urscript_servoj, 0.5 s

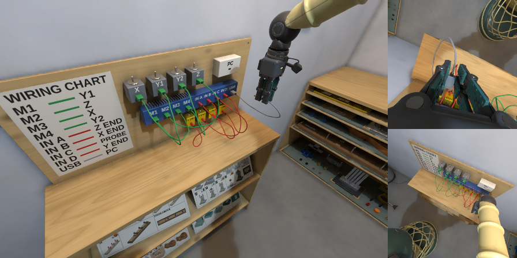R joints 164 30 -7 112 -34 -53 -2, 625 -459 1057, 0 0 -100, -14 99 0, 19. Torso joints 585. Camera 278 96 1387, 64 -42 -64, -55 -84 1
servoj([2.8696, 0.5191, -0.1145, 1.9488, -0.5953, -0.9189, -0.0269])
rq_move(212)
set_torso([0.585])

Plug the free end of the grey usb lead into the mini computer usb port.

servoj([2.7652, 0.4520, -0.0324, 1.7200, -0.4734, -1.0469, 0.0408])
rq_move(255)
